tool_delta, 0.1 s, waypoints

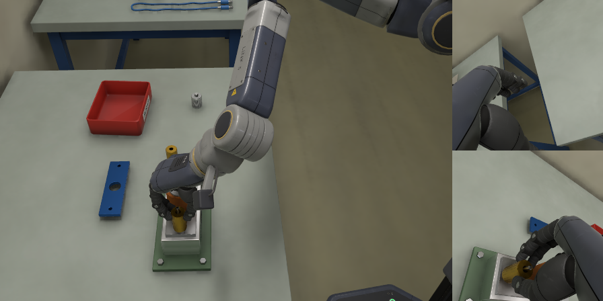R -92 642 479, 0 100 0, -96 0 28, 16, tips 16 28 124, 24 59 125, 6 59 125, -10 40 59, -21 40 53. L 115 485 77, 0 100 0, 98 0 18, 96, tips 15 12 123, 21 -106 124, 4 -106 125, -13 -107 122, -28 -104 102. Base. Camera 760, -1 71 70, 100 1 0

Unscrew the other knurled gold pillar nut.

R499501501500500449485t501527490i497486494m500490495r500501499l501500500 L501500500500500500500 B500500500
